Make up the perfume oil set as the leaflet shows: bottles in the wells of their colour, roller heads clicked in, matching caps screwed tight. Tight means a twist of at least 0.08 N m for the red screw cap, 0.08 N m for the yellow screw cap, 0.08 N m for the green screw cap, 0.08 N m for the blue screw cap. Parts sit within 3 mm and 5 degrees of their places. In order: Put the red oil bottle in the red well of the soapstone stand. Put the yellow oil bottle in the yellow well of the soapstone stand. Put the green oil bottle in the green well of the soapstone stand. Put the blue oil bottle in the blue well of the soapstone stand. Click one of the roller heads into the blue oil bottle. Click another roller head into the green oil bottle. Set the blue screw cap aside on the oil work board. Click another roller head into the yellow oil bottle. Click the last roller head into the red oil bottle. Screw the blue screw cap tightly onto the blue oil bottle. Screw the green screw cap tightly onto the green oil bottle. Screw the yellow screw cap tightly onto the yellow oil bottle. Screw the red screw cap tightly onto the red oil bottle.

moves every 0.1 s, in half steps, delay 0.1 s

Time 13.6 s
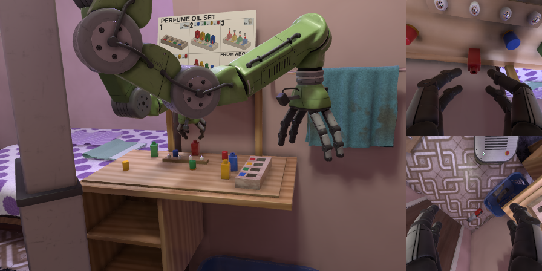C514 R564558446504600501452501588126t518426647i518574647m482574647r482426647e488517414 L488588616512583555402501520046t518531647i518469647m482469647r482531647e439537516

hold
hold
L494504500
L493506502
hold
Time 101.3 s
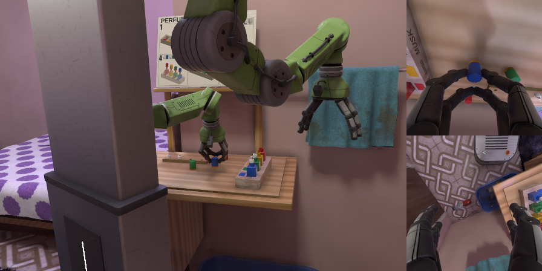C514 R589558484503600502425501566126t518426647i518574647m482574647r482426647e533517431 L510600563507593537402500518019t519518645i518482646m482495641r482505641e450540488

L497522497
L496520499
L497514500
L497506500
hold
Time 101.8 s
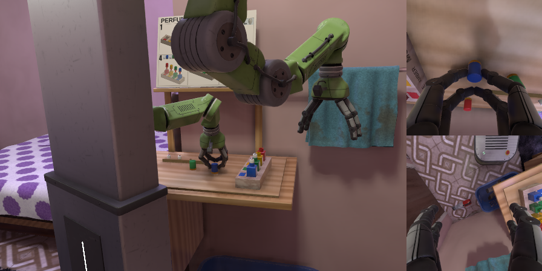C514 R589558484503600502425501566126t518426647i518574647m482574647r482426647e533517431 L510605563507593537402500518019t519518645i518482646m482495641r482505641e450540488

hold
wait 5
Lt500486495i500521492m500513494r500487494
Lt500499500i500501500m500501500r500499500
Lt500501500i500499500m500499500r500501500
L497500500t500501500i500499500r500501500
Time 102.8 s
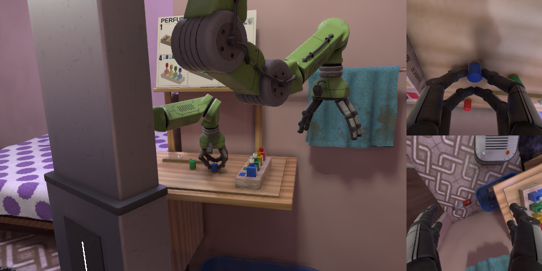C514 R589558484503600502425501566126t518426647i518574647m482574647r482426647e533517431 L510605563507593537402500518021t519519646i518482646m482494642r482506642e450540488

Lt500501499i500499499m500499499r500501499
Lt500502500i500498500m500498500r500502500
Lt500507500i500493500m500487502r500512502
Lm500485504r500515504
Lt500504500i500496500m500486503r500514503
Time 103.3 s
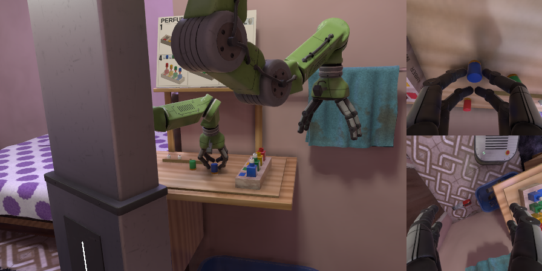C514 R589558484503600502425501566126t518426647i518574647m482574647r482426647e533517431 L510605563507593537402500518029t519523646i518478646m482489643r482511643e450540488

Lt500500501m500492502r500509502
Lm500495501r500505501
Lm500497501
Li500500501
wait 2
L499478502
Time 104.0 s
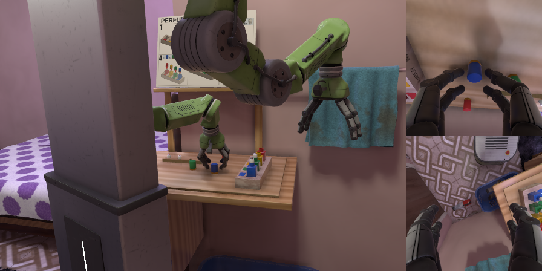C514 R589558484503600502425501566126t518426647i518574647m482574647r482426647e533517431 L510605563507593537402500518037t519526647i518473647m482474646r482525646e450540488

L495458506
L479446519499496502500
L457452534496492502500t499496499i500504499m500502500r500498500
L439468558494490500500i500506498m500504499r500496499
L429490576494488500500t500488496i500517494m500517495r500484495
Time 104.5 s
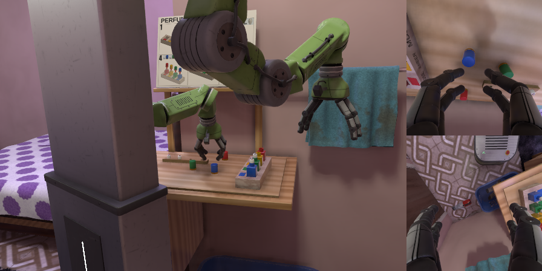C514 R589558484503600502425501566126t518426647i518574647m482574647r482426647e533517431 L504595569506593535401500515033t518524646i518475646m482475646r482525646e450539490

L424502585493486502500t501500500i500500501m500501500r500500501
L424504585493484502500t500493498i500509498m500510497r500491498
L420502586493484502500t500504502i500494503m500494503r500506503
L419502584494484500500m500495502
L427502572494486500500t500505502
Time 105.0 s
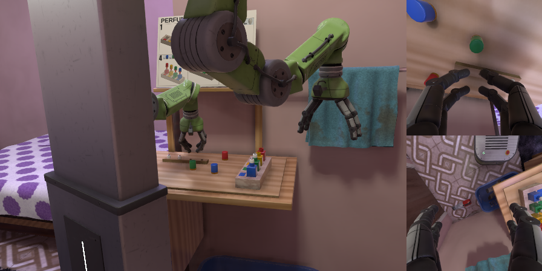C514 R589558484503600502425501566126t518426647i518574647m482574647r482426647e533517431 L487595589502595530400501503017t519517645i518484645m482484644r482516645e453537501

L439504558496490502500
L457508540499492502500
L473514525
L488510511500498500500
L496502502
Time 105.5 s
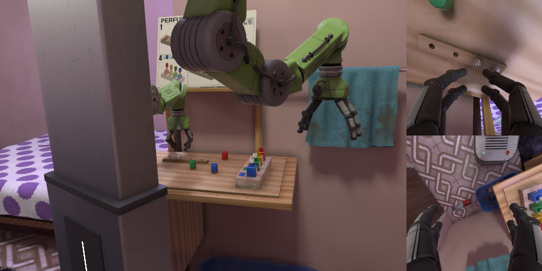C514 R589558484503600502425501566126t518426647i518574647m482574647r482426647e533517431 L473598604499596526400500495027t519522647i518479647m482478647r482522647e453534514

hold
hold
hold
hold
hold
L497516503
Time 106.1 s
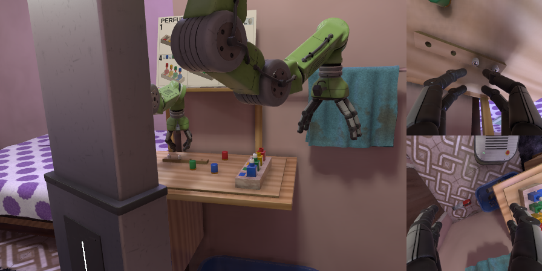C514 R589558484503600502425501566126t518426647i518574647m482574647r482426647e533517431 L473598604499596526400500495027t519522647i518479647m482478647r482522647e453534514

L496530505500498500500
L495534503
L497526500
L498514499
L498504499
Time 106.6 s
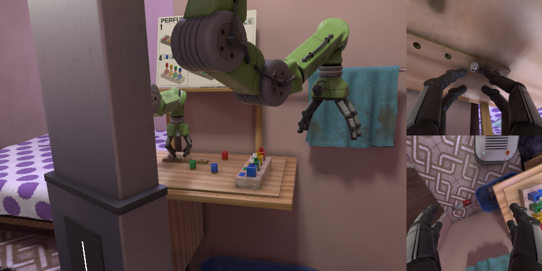C514 R589558484503600502425501566126t518426647i518574647m482574647r482426647e533517431 L473605605499597526400500494027t519522647i518479647m482478647r482522647e453534515

Li500499500
Lt500497500i500503500m500503500r500496500
Lt500495500i500505500m500505500r500494500
Lt500495500
Lt500495500i500505500m500505500r500494500
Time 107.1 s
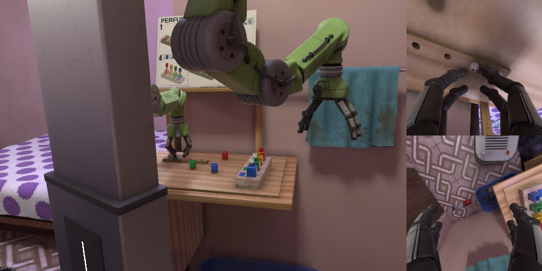C514 R589558484503600502425501566126t518426647i518574647m482574647r482426647e533517431 L472605605499597526400501494020t519518647i518482647m482482647r482517647e453534515

Lt500495500i500505500m500505500r500494500
L500500497t500495500i500505500m500505500r500494500
Lt500495500i500505500m500505500
Lt500499500i500501500m500501500
Lt500489496i500515494m500515494r500484493
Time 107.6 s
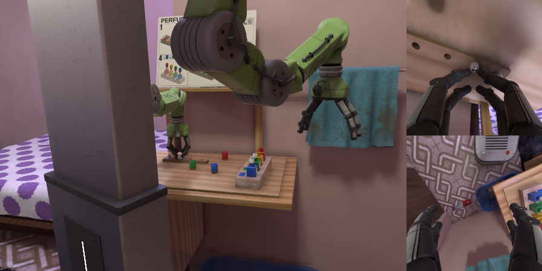C514 R589558484503600502425501566126t518426647i518574647m482574647r482426647e533517431 L472605605499597526400500494008t519512647i518487647m482488647r482511647e453534515

Lt500481490i500527486m500526486r500473485
Lr500476486
Lt500493497i500510496m500512495r500490495
Lt500501501i500500501m500502500r500500499
Lt500507502i500492502m500494502r500508502
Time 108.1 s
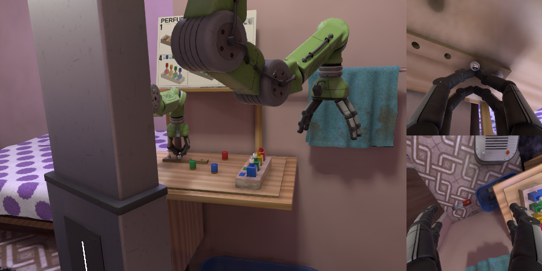C514 R589558484503600502425501566126t518426647i518574647m482574647r482426647e533517431 L473605605499597526400500494000t518506645i518494644m482493645r482505645e453534515

Lt500512502i500486502m500488502r500513502
Lt500514501i500482502m500486501r500515502
Lt500511501
Lt500509500i500494500
Li500499500
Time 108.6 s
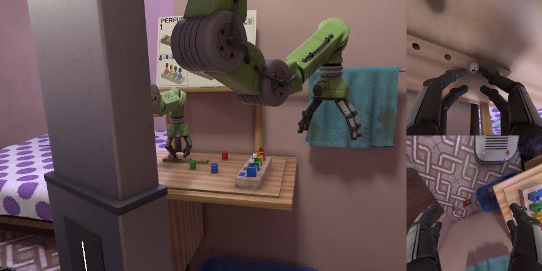C514 R589558484503600502425501566126t518426647i518574647m482574647r482426647e533517431 L473605605499597526400500494029t518522646i518476647m482479646r482521647e453534515

Li500501500
Lt500501500i500502500
Lt500498500i500504499m500504499r500495498
Lt500493499i500509498m500509498r500490497
Lt500490497i500514495m500514495r500486495
L498496499t500500501i500498501m500496501r500504501
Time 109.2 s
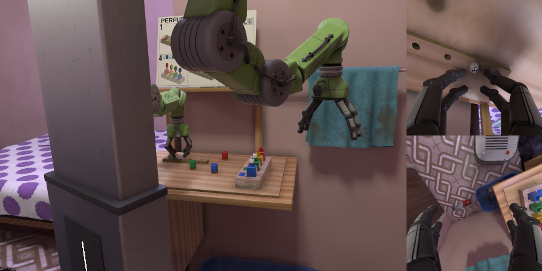C514 R589558484503600502425501566126t518426647i518574647m482574647r482426647e533517431 L472605605499597526400500494026t518522646i518480646m482482645r482518645e453534515

L498484499
L498472499r500510503
L498468499
L498470499
L498482499
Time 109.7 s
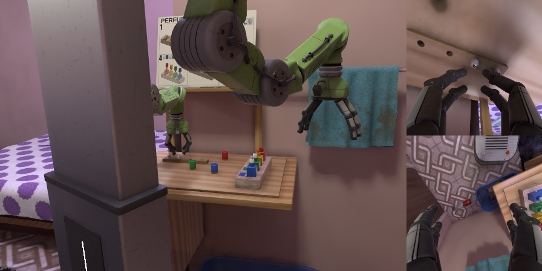C514 R589558484503600502425501566126t518426647i518574647m482574647r482426647e533517431 L472600605499596526400501494027t518522647i518479647m482479646r482522647e453534515

hold
hold
hold
hold
L499512492500502500500
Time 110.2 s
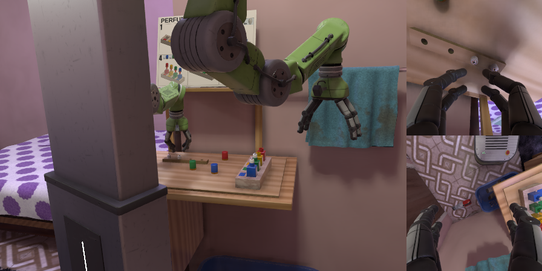C514 R589558484503600502425501566126t518426647i518574647m482574647r482426647e533517431 L472599605499597526400500494027t518522647i518479647m482478646r482522647e453534515

L500524484
L499528486
L498522493
L498514496
hold
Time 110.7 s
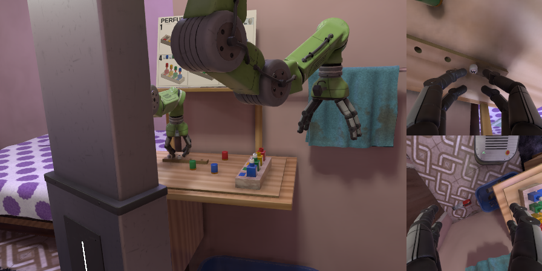C514 R589558484503600502425501566126t518426647i518574647m482574647r482426647e533517431 L472605603499597526400500495027t518522647i518479647m482478646r482522647e453535513

hold
Lt500497500i500503500m500502500r500497500
Lt500494500i500505500m500504500r500495500
Li500505500m500504500r500495500
Lt500494500i500505500m500504500r500495500
Lt500494500i500505500m500504500r500495500
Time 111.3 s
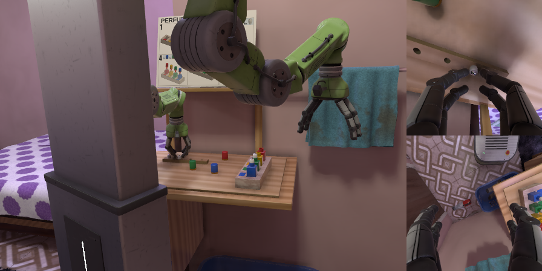C514 R589558484503600502425501566126t518426647i518574647m482574647r482426647e533517431 L472605603499597526400500495016t518515647i518483647m482482646r482517647e453535513

Lt500494500i500502500m500504500r500495500
Lt500499500i500500499m500504500r500495500
Li500500499m500504500r500496500
Lt500498499i500502499m500502500r500499500
Lt500487495i500516495m500512495r500487494
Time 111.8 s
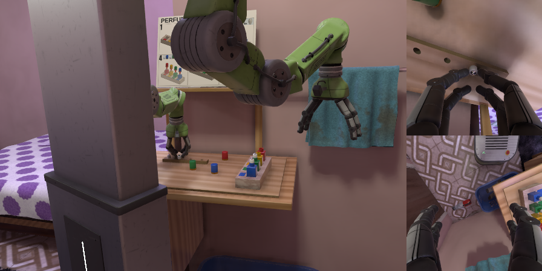C514 R589558484503600502425501566126t518426647i518574647m482574647r482426647e533517431 L472605603499597526400500495014t518513647i518483647m482488646r482511647e453535513

Lt500479490i500528487m500524487r500475486
Lt500476487i500534482m500527484r500472483
Lt500480489i500530484m500521488r500480488
Lt500482491i500527487m500518490r500483490
Lt500483492i500526488m500516491r500484491
Lt500484492i500525489m500515492r500485492
Li500524489r500486492
L498496499t500485493i500523490m500514493r500487493
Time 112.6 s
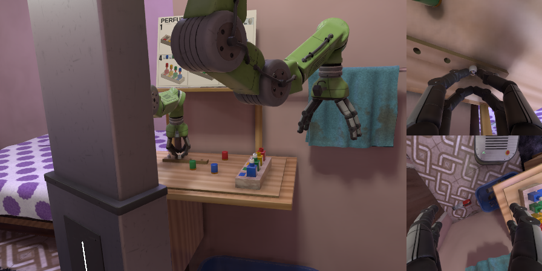C514 R589558484503600502425501566126t518426647i518574647m482574647r482426647e533517431 L472605603499597526400500495009t518510646i518484647m482493644r482504643e453535513

L500484497m500513493
L504470495i500522490
L523470486
L545476476
L573474462500502500500
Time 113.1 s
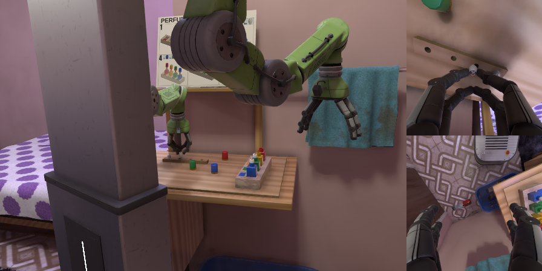C514 R589558484503600502425501566126t518426647i518574647m482574647r482426647e533517431 L477600601499596526400500495010t518510647i518484647m482493644r482504643e454535511

L589470453500504500500
L600468446
L603468449500504500500
L604472450
L606474449498504499500
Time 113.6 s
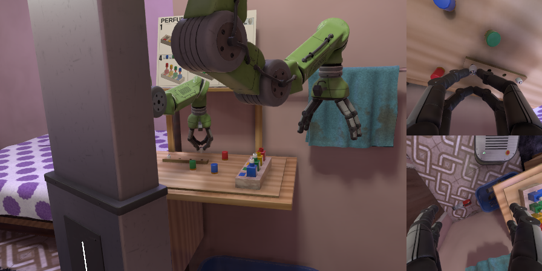C514 R589558484503600502425501566126t518426647i518574647m482574647r482426647e533517431 L499593589499596527400500497010t518510647i518484647m482493644r482504643e458535507

L604474445
L602474443498504499500
L600474443
L600474443
L600476443498504499500
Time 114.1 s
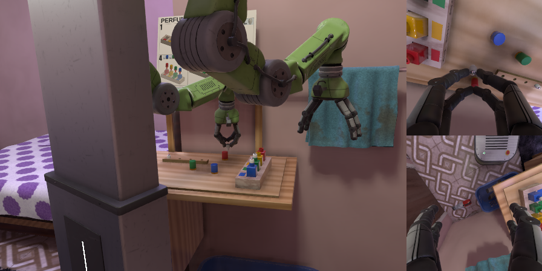C514 R589558484503600502425501566126t518426647i518574647m482574647r482426647e533517431 L528586572500596526400500500010t518510647i518484647m482493644r482504643e470532505

L597482444
L588486447
L576490455500502500500
L554498468
L535504478500502497500
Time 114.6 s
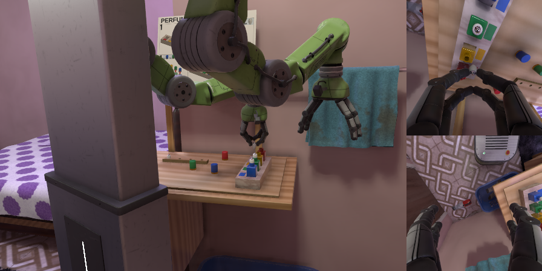C514 R589558484503600502425501566126t518426647i518574647m482574647r482426647e533517431 L549583560500596526400499502010t518510647i518484647m482493644r482504643e483527505

L516504488
hold
hold
L497498500
hold
